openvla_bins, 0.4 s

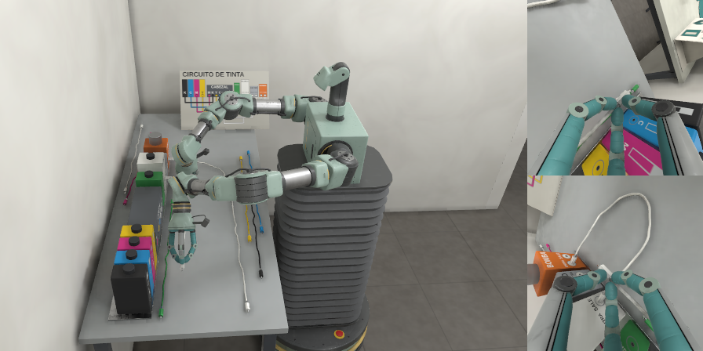R -312 -18 1927, -9 27 96, 4 96 -27, 11, tips 0 -22 147, 9 -2 145, -8 -2 145. L -261 270 1502, 3 99 -10, 10 -10 -99, 9, tips 0 20 147, 8 -1 144, -9 -1 144. Base. Camera 1181, 4 -83 -56

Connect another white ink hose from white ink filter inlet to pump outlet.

128 128 129 128 128 128 12 128 128 128 128 128 128 128 128 128 128 127 128 128 128 128 0 128 128 128 128 128 128 128 128 128 129 45 129
